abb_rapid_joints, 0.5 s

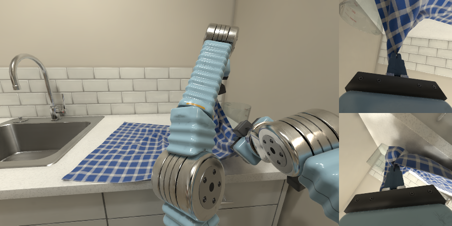R joints -61 48 45 52 -51 49 -26, 211 445 1013, 21 87 -45, -72 -18 -67, 2. L joints 38 -13 1 44 -39 78 15, 189 655 1148, 23 81 -54, -96 27 -2, 2. Torso joints 254. Camera -20 96 1204, 9 95 -29, 100 -9 0
T_ROB_R: MoveAbsJ [-60.9,48.0,44.7,52.0,-51.4,49.4,-26.0], vmax, fine, tool0;
T_ROB_R: g_MoveTo 2.2;
T_ROB_L: MoveAbsJ [37.8,-12.7,0.9,44.0,-38.9,78.4,15.2], vmax, fine, tool0;
T_ROB_L: g_MoveTo 1.8;
Set_torso [253.8];

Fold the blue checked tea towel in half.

T_ROB_R: MoveAbsJ [-59.8,47.8,45.7,58.9,-51.7,48.9,-21.7], vmax, fine, tool0;
T_ROB_R: g_MoveTo 0.0;
T_ROB_L: MoveAbsJ [37.8,-12.6,0.2,43.3,-38.6,79.0,13.9], vmax, fine, tool0;
T_ROB_L: g_MoveTo 0.0;
